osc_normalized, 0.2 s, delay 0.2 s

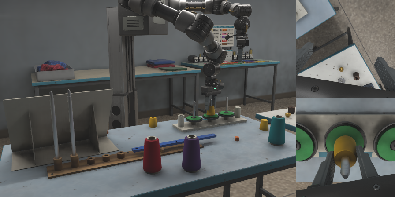R 448 -97 96, 0 0 -100, -56 -83 0, 37. L 573 263 328, 0 0 -100, 0 100 0, 110. Camera 649 -1589 485, -34 91 -22, 94 35 -2

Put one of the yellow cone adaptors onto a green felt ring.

[0.000, 0.000, -0.015, 0.000, 0.000, 0.000, 0.44, 0.000, 0.000, 0.000, 0.000, 0.000, 0.000, -1.00]
